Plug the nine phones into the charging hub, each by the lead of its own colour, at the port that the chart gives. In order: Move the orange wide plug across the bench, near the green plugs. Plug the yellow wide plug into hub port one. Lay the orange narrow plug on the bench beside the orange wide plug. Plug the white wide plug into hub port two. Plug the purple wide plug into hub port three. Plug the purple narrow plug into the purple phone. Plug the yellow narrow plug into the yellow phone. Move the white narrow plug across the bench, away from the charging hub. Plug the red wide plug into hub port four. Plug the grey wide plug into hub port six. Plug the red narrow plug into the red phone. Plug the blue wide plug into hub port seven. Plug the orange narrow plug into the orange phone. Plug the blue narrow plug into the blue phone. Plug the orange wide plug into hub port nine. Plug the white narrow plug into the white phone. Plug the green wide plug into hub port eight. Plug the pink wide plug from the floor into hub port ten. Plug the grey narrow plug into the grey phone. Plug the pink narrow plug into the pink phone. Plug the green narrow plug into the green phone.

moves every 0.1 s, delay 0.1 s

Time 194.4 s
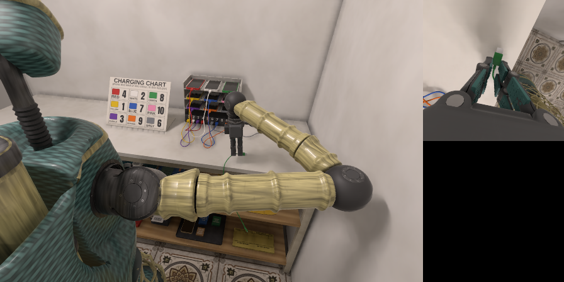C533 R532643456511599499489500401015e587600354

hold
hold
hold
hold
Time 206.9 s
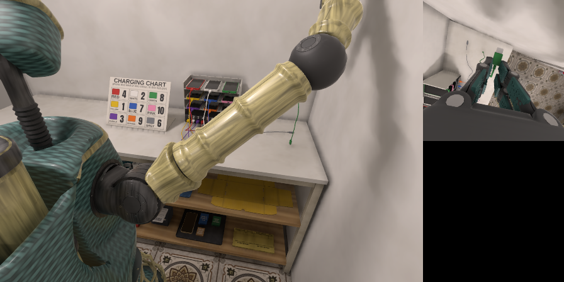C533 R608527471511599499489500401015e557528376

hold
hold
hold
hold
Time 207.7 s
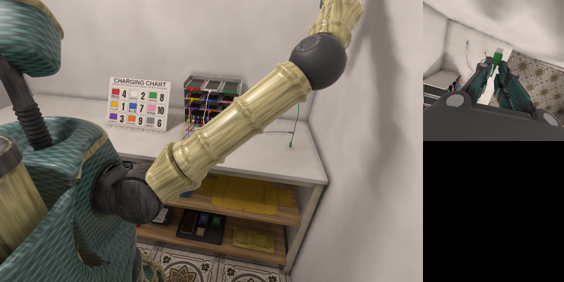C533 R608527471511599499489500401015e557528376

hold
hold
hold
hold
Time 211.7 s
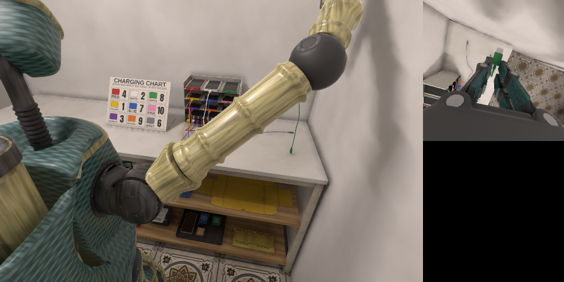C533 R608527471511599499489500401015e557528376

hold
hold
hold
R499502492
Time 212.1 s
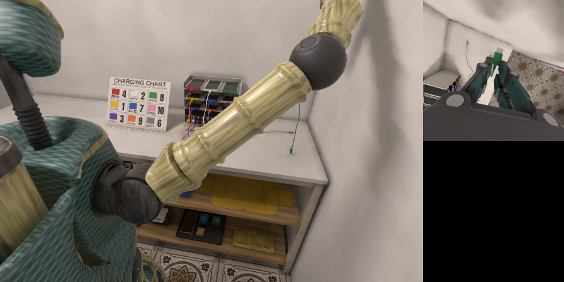C533 R608527471511599499489500401015e557528376

R499506485
R499515484e511509477
R496525490
R490533498500499501500
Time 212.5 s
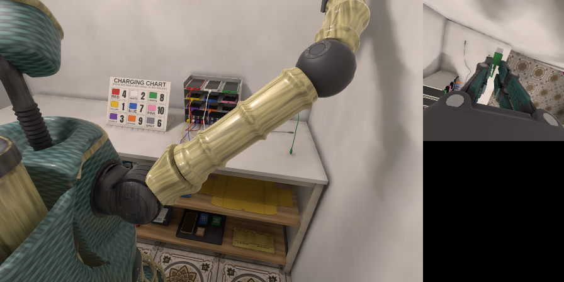C533 R607533465512599499489500401015e562533366

R486539503
R483541506500499501500
R481539508500498500500
R479538511500498500500
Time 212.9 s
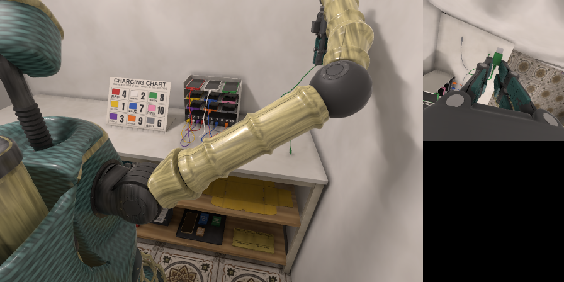C533 R601550467511599499490500400015e568541360

R477538513500498501500
R475537514500497501500
R474536513500495501500
R474535513500494501500
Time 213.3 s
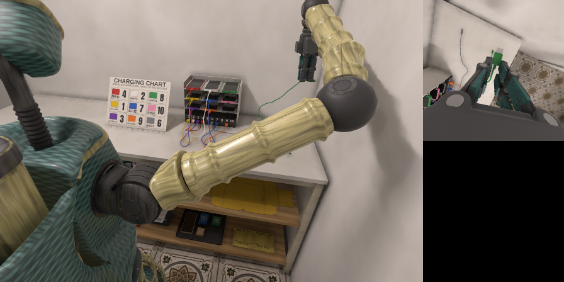C533 R592567473511599499495500400015e571548360

R474537513500494500500
R474537513501493500500
R474536513501492501500
R474533514500491501500
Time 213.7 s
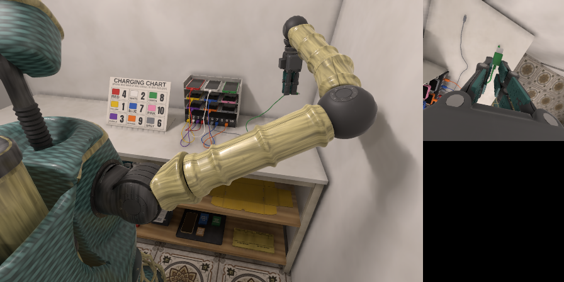C533 R581583479512599501505500400015e574552362

R472532516500489500500
R470532516500488500500
R469532515501487501500
R470533514501486501500
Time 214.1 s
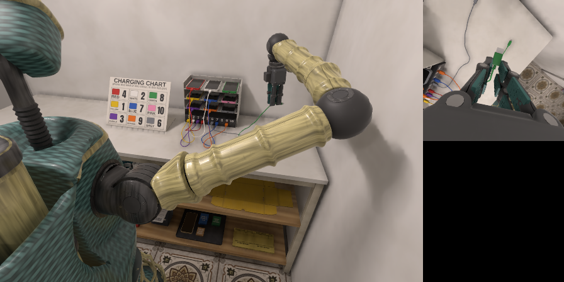C533 R569598486511599502521499402015e574554367

R470532514501484500500
R469531515501483500500
R469530516501482500500
R469529517501479499500
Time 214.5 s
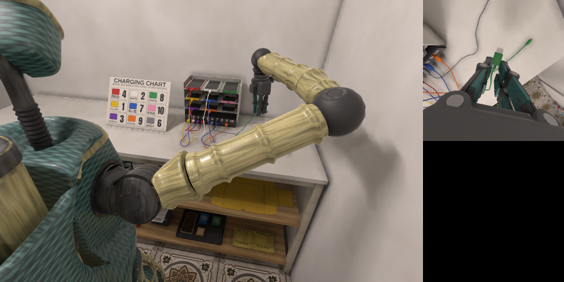C533 R556612493511599505544500410015e574555373

R468528517501478499500
R467527517501477500500
R466527517501476500500
R466526519502475500500
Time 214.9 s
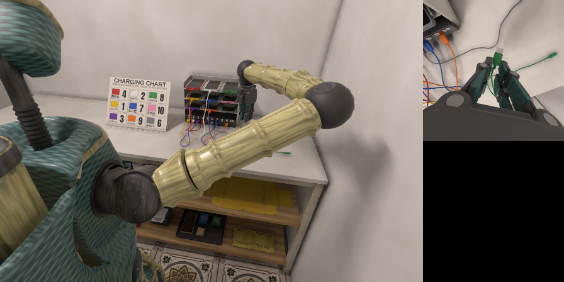C533 R542625501510599509571499430015e572555383

R466525520502475500500
R466523520502476500500
R466522521502478500500
R468520522502481500500
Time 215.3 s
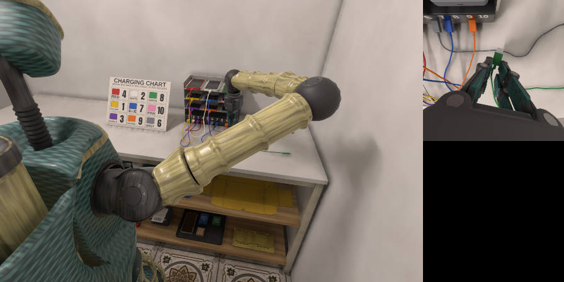C533 R527636510506599513591500459015e569555395

R473519523501484500500
R480518523501489500500
R487516520501493500500
R494513517501495500500
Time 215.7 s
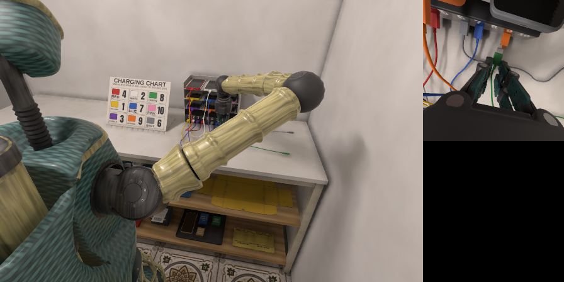C533 R517645520504599515598500479015e564556407

R498509513
R499505507
R500501502
hold
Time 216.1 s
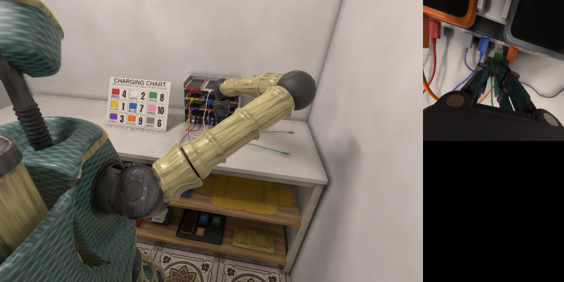C533 R516649524503599516598500482015e563557410

hold
hold
hold
R500499500
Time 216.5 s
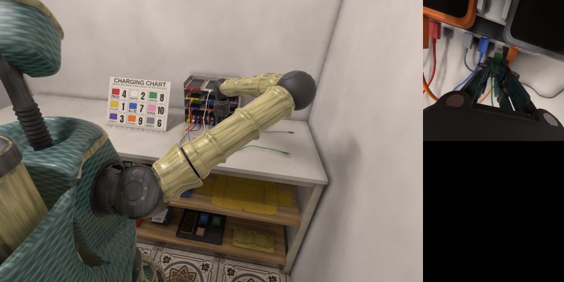C533 R517649524503599516598500482015e563557410

hold
hold
R500500500
hold
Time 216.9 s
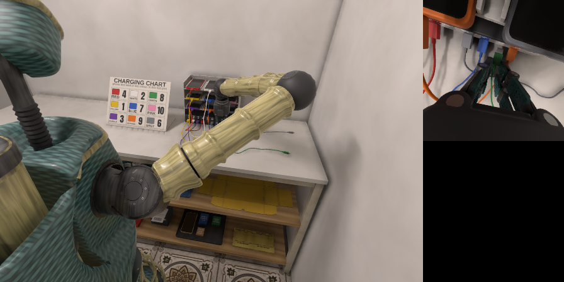C533 R517649524503599516598500482015e563557410

hold
hold
hold
hold
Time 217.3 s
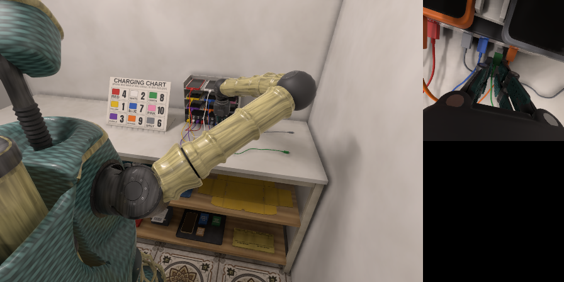C533 R517649524503599516598500482015e563557410

hold
hold
hold
hold
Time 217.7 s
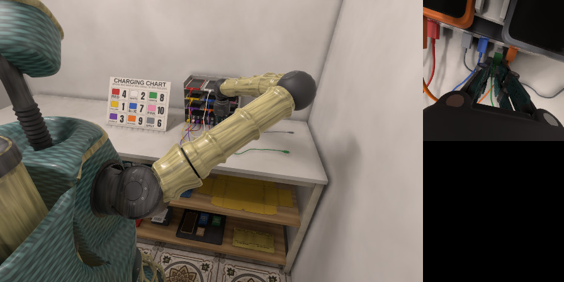C533 R517649524503599516598500482015e563557410

hold
hold
hold
R498500499500505500500
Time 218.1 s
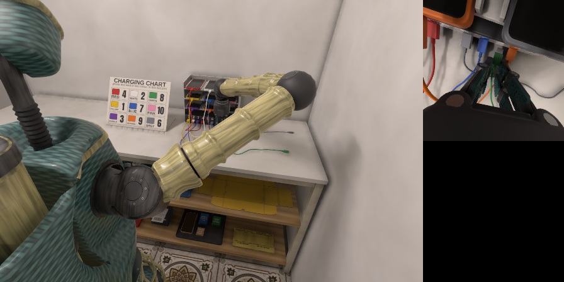C533 R517649524503599516598500482015e563557410

R496501499500511500500
R496500501500510500500
R498499504
hold
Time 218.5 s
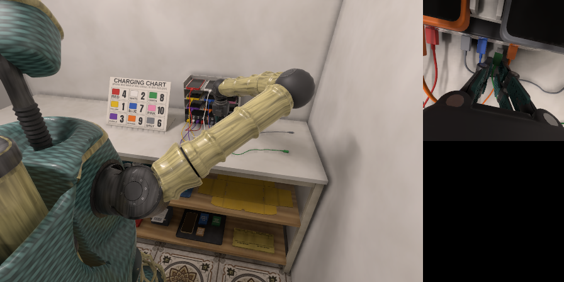C533 R516649524505599515596500471015e561555412

R500500502
R498500501
R495500501
R495500500500499500500
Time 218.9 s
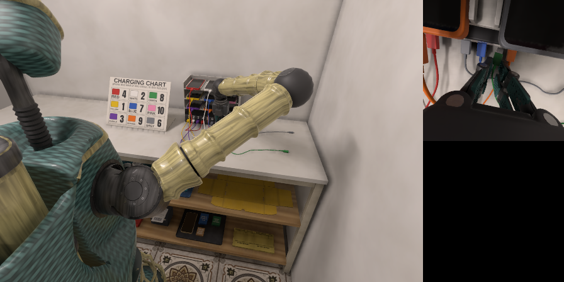C533 R515649525505599515596500470015e561555413

R498499500500497500500
R499499500500495500500
R500500500500492500500
R501500500500491500500
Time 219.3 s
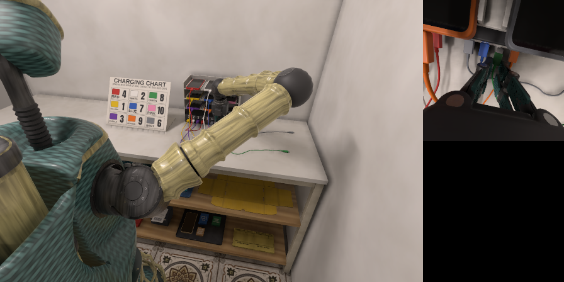C533 R515649525504599516597500476015e562556413

R501500500
R501500500
R501500500
R502500500
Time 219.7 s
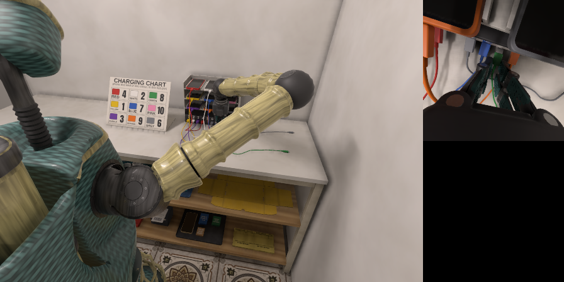C533 R516649526503599516598500482015e562557412

R501499501
R500499502
R500499503
R500500504
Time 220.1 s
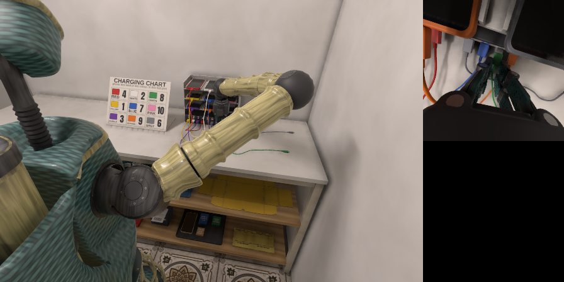C533 R516649526503599516598500482015e562557413

R500500505
R500500505
R501499506
R501499508
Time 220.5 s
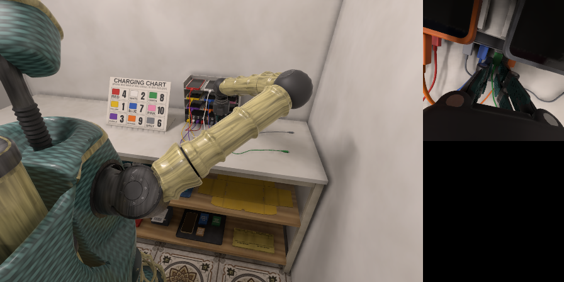C533 R516649527503599515598500482015e561557414

R502500509
R501500507
R500500500501500500500
hold
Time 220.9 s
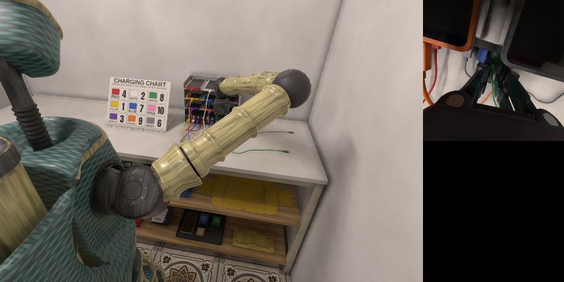C533 R516649528503599514598500482015e561557414

hold
hold
R499500501
hold
R499500501501500500515
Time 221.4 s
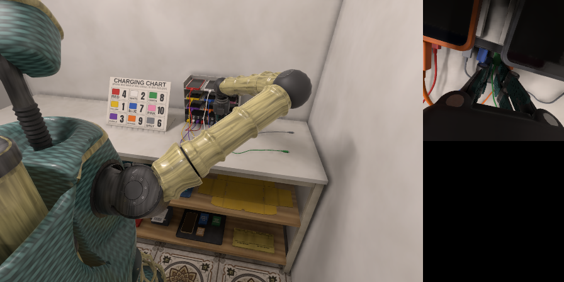C533 R516649528503599515598500482015e561557414

R499500501501500500506
hold
hold
R500498499
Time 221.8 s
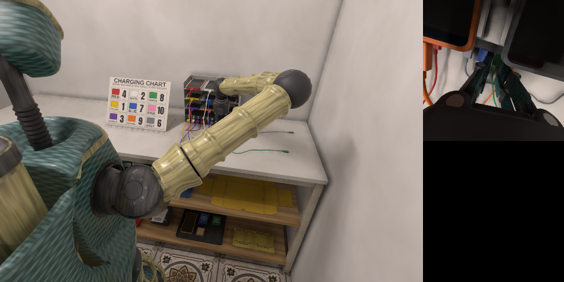C533 R516649528503599516598500482020e561557414

R500494498
R499489496
R498485495
R499483490
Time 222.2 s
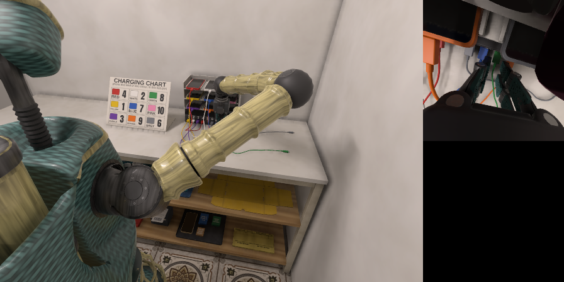C533 R516645527503599516598500482021e562556412

R503482483500502500500
R509479475500505500527
R515478468499508500500
R517478463498511500500
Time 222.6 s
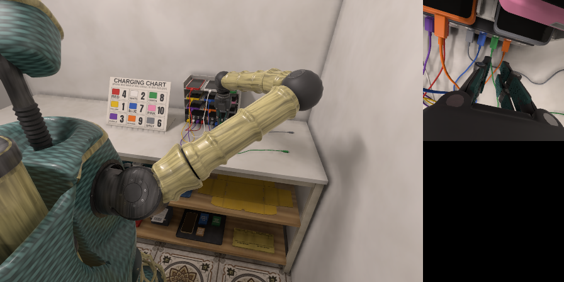C533 R520636516504599516597500475035e566554400

R513479458498514500500
R507480455498516501500
R502480455497517501500
R502479456497517501500
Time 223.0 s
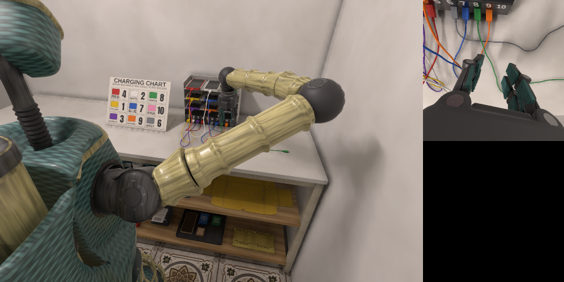C533 R523627497506599513589501454048e572555383

R504479456497517500500
R506479457497515500500e513514467
R507481460498513501500e516529472
R507484466498510501500e517537478
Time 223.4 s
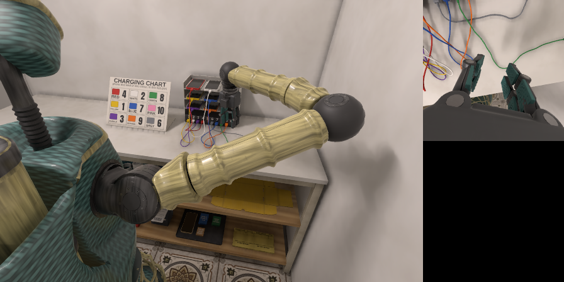C533 R524618479507599510576501435048e578563368

R506488472498507500500e512530484
R504492481498505500500
R501495491
hold
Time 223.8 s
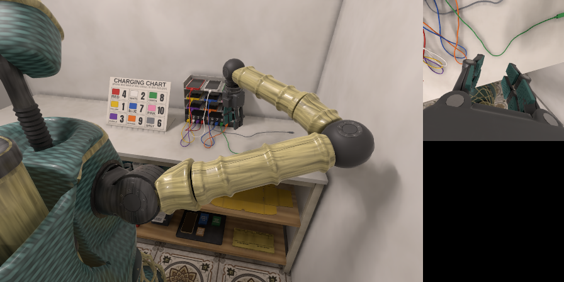C533 R526615470507599508571501430048e582572362

hold
hold
B494500503
B483500509
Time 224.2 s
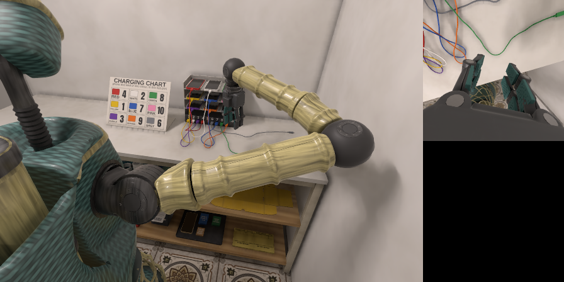C533 R526615470507600507571500430048e581572362

B471500516
B460499522
R498499499 B451499528
B444498530
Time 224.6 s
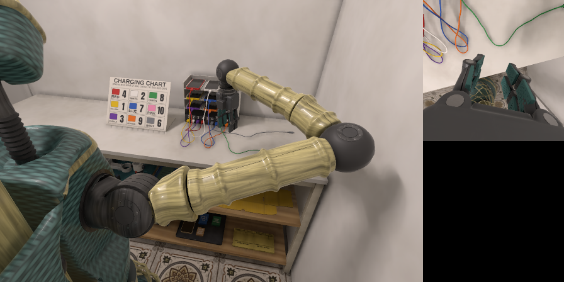C533 R516615461506600507575500434048e578571356

B438498532
R499499500 B437498532
B438498532
B441498530
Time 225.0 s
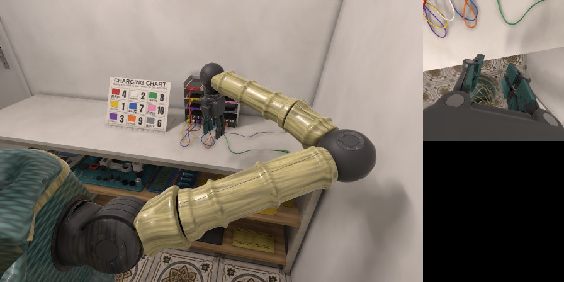C533 R501615445506600508581500442048e573571348

B447499526
B457499520
B467499517
R500501501 B479500510
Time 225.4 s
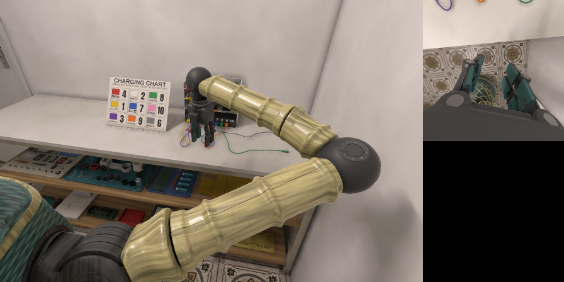C533 R492615433505599509585500448048e571571341

hold
hold
hold
hold
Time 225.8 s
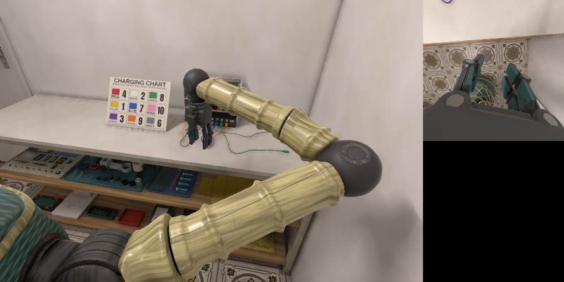C533 R492615431505600508585500448048e571572339

hold
hold
hold
R500499499
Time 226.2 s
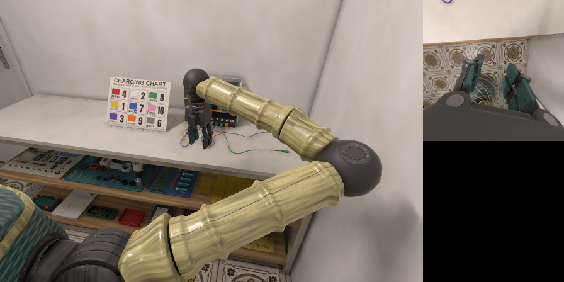C533 R492615431505600508585500448048e571572339

hold
hold
R488501497500502500500
R475503494500504500500
R460504491500507500500
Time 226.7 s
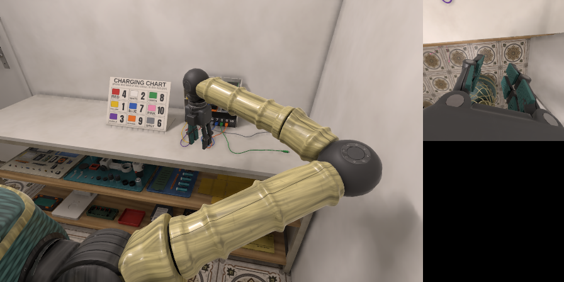C533 R489615430505600508584500446048e569568341

R449505488500509500500
R443506487500511500500
R440507486500513500500
R439509486500515501500
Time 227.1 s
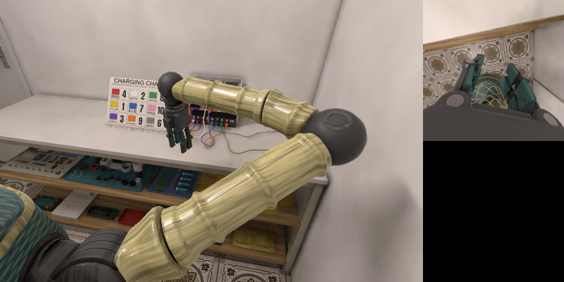C533 R467618426507599508575500434048e557551352

R440511487500515501500
R440512488500516501500
R441513491500517501500
R442515492500518502500
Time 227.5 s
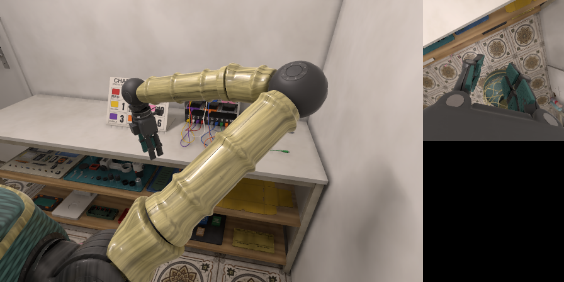C533 R440623422509599506558499418048e535533367

R443517493500519502500
R443519493500520501500
R443521493500520501500
R442524493500520501500
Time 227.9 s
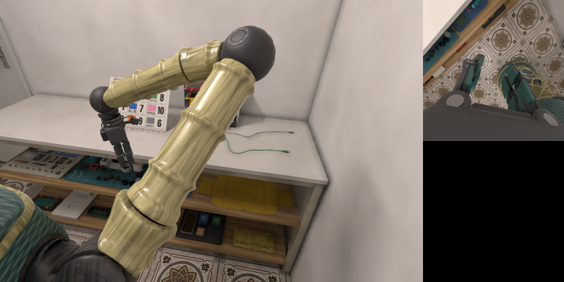C533 R416631420511599503532500405048e509522382

R443528494500521502500
R443530495500522502500
R445531495500522501500
R447533496501522501500
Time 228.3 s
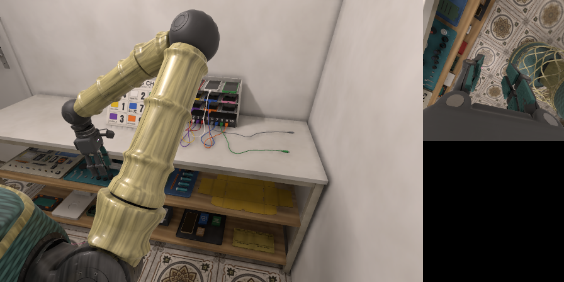C533 R391643418511599500500500400048e478520394

R449535497501523501500
R452537498500523501500e435509515
R454540499500523501500
R458543501501523501500
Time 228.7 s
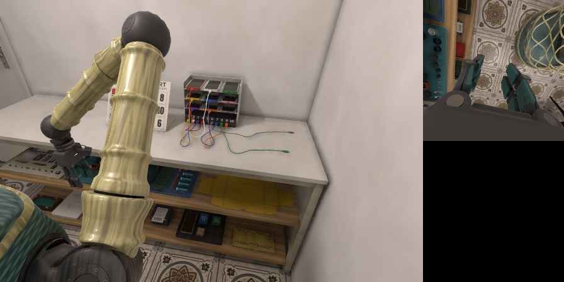C533 R369659417510599496467500406048e450524402

R461546502501523501500
R464548503501523502500e446525510
R466550504501523501500e448528508
R469551505501523501500e451531508
